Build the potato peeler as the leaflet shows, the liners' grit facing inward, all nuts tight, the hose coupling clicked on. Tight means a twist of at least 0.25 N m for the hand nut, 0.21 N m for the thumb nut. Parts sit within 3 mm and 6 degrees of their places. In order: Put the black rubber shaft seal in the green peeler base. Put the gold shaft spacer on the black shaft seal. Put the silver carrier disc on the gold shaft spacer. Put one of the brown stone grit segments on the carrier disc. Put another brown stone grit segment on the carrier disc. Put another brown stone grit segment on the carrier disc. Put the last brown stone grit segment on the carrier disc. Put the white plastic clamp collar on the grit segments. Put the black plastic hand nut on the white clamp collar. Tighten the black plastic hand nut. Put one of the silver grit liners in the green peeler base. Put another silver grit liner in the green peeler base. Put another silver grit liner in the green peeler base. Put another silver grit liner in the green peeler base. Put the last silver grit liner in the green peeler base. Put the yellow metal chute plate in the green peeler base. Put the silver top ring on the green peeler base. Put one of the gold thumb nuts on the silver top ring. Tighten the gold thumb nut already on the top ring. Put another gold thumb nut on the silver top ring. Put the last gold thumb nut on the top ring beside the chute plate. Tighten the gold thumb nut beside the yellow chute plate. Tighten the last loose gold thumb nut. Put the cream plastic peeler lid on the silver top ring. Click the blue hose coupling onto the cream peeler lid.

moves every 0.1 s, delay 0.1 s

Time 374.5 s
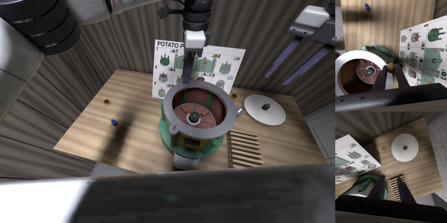C556 R593567330501600500572500431044e630528272 L519576343501600500520500598028e457514302 E497556

L500500500500550500500e499501501
L500500500500553500500e499503501
L500500500500554500500e499504501
L500500500500553500500e499504501
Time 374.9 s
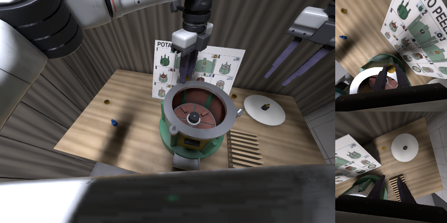C556 R593567330501600500572500431044e630529272 L519576344500600500583500555028e457515302 E497556

L500500500500553500500e499504501
L500500500500554500500e500504501
L500500500500554500500e501503501
L500500500500553500500e501503501
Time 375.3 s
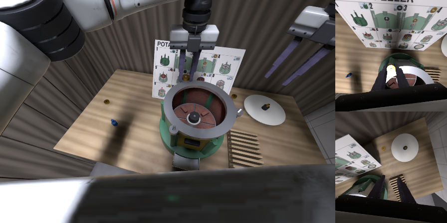C556 R593567330501600500572500431044e630528272 L519576344500600499597500477028e457516302 E497556

L501500500500553500500e501503501
L501500500500553500500e501503501
L501500500500554500500e500503501
L500500500500554500500e500503501
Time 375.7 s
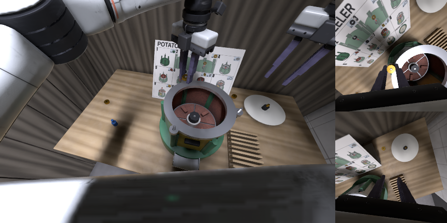C556 R593567330501600500572500431044e630529272 L520577344499600499551500414028e457518303 E497556

L500500500500553500500e500502500
L500500500500553500500e500502500
L500500500500554500500e500502501
L500500500500554500500e500502501
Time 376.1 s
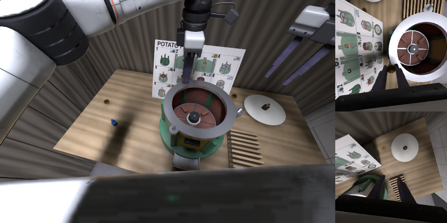C556 R593567330501600500572500431044e630528272 L520576344499600500473500404027e457519303 E497556

L500500500500553500500e500502500
L500500500500553500500e501502500
L500500500500553500500e500502500
L500500500500554500500e500502501
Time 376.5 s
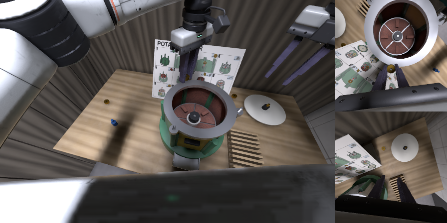C556 R593567330501600500572500431044e630528272 L520576343499600501412500453027e457519303 E497556

L500500500500554500500e500502501
L500500500500553500500e501502501
L500500500500552500500e501502500
L500500500500548500500e501501500
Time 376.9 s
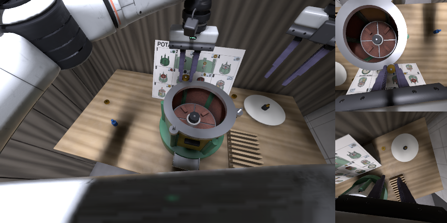C556 R593567330501600500572500431044e630528272 L520576343500600501405500532027e457521303 E497556

L500500500500541500500e501501501
L500500500500531500500e501501501
L500500500500522500500e502500501
L500500500500512500500
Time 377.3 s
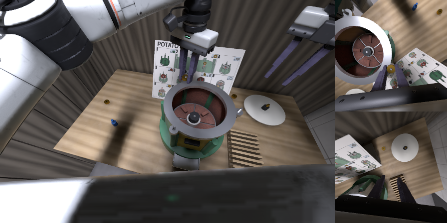C556 R593567330501600500572500431044e630529272 L519577343500600501431500573027e457521304 E497556

hold
hold
L500500500500500500515
L500500500500500500511
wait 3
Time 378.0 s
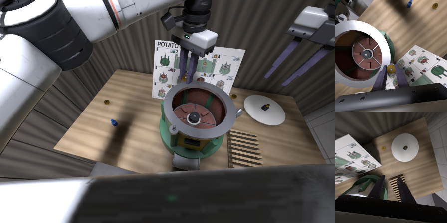C556 R593567330501600500572500431044e630529272 L519577343500600501434500575033e457521304 E497556

hold
hold
hold
L500500500500492500500
L500500500500483500500
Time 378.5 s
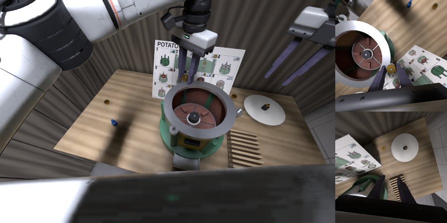C556 R593567330501600500572500431044e630529272 L519577343500600501431500572038e457521304 E497556

L500500500500472500500
L500500500500463500500
L500500500500455500500e501497499
L500500500500450500500e501496499
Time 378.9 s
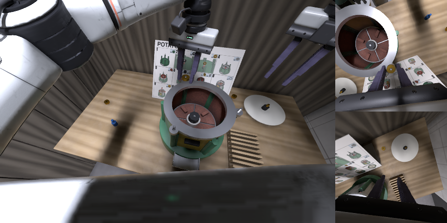C556 R593567330501600500572500431044e630528272 L520576343500600501404500526038e457521303 E497556

L500500501500447500500e501497500
L500500500500447500500e501498500
L500500500500447500500e501498500
L500500500500447500500e501498500
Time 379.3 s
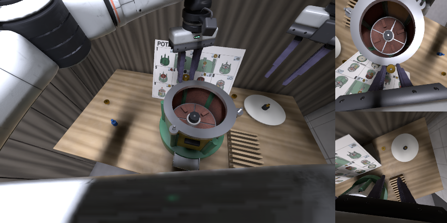C556 R593567330501600500572500431044e630528272 L520576343499600501414500449038e457520303 E497556

L501500500500446500500e500498500
L500500499500446500500e500498500
L500499499500447500500e500497499
L500499500500447500500e500498499
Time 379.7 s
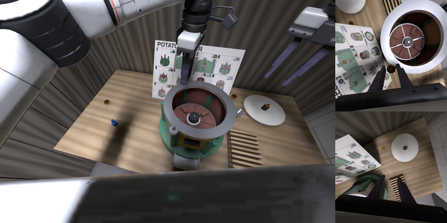C556 R593567330501600500572500431044e630528272 L520576344499600500478500402038e457519303 E497556

L500499500500447500500e500497500
L500500499500447500500e500497500
L500501500500447500500e500498499
L500500500500446500500e500498499
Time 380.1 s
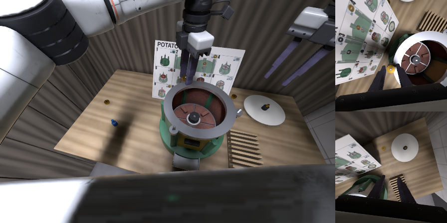C556 R593567330501600500572500431044e630529272 L520576344499600500555500417038e457518303 E497556

L500500500500446500500e500497499
L500500500500447500500e500497499
L500500500500447500500e500497499
L500499501500447500500e500497499
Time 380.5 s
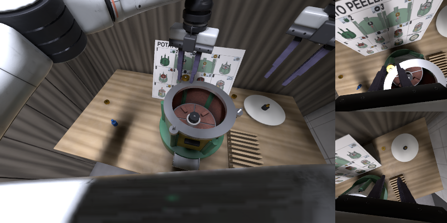C556 R593567330501600500572500431044e630529272 L519577344500600499599500483038e457517302 E497556

L500499500500447499500e500497499
L500500500500447499500e500497499
L500500501500446500500e501497499
L500499500500446500500e502495499
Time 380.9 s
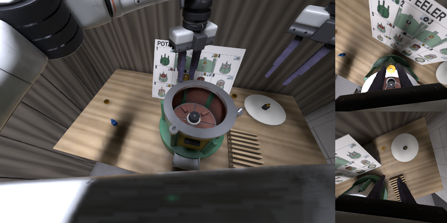C556 R593567330501600501572500431044e630528272 L519576344500600500580500560038e457515302 E497556

L500500500500447500500e501496499
L500500500500448500500e500497499
L500500500500452500500e500496499
L500501500500459500500e500497499
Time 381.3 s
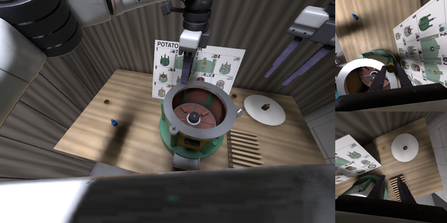C556 R593567330501600500572500431044e630529272 L519576343500600500515500599038e458513301 E497556

L500500500500469500500e500498499
L500500500500478500500e499498499
L500500500500489500500
L500500500500497500500
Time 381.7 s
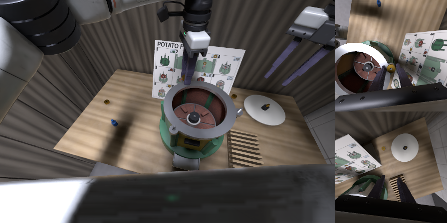C556 R593567330501600500572500431044e630529272 L519576343500600500480500598038e458513301 E497556

hold
hold
L500500500500500500462
hold
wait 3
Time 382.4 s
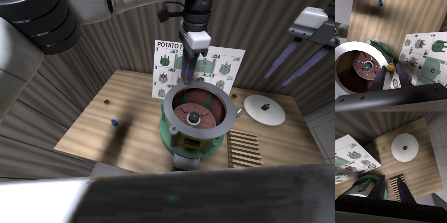C556 R593567330501600500572500431044e630529272 L519576343500600500480500598029e458513301 E497556

hold
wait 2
L500500500500508500500
L500500500500518500500
L500500500500528500500
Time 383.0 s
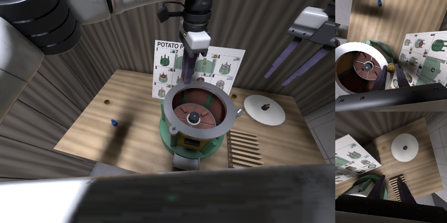C556 R593567330501600500572500431044e630529272 L519576343500600500489500599029e458513301 E497556

L500500500500536500500
L500500500500544500500
L500500501500551500500e499502500
L500500501500553500500e499501500
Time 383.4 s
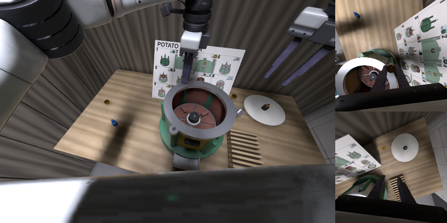C556 R593567330501600500572500431044e630529272 L519576344500600500546500589029e457515302 E497556

L500500501500553500500e499503501
L500500501500553500500e499504501
L500500501500553500500e500504501
L500500501500554500500e500503501
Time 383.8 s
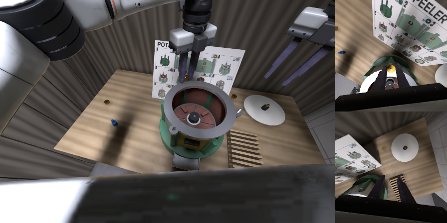C556 R593567330501600500572500431044e630529272 L519576344500600499596500528029e457516302 E497556

L500500501500554500500e500503501
L500500501500553500500e500503500
L500500501500553500500e501503500
L501500501500553500500e500503501
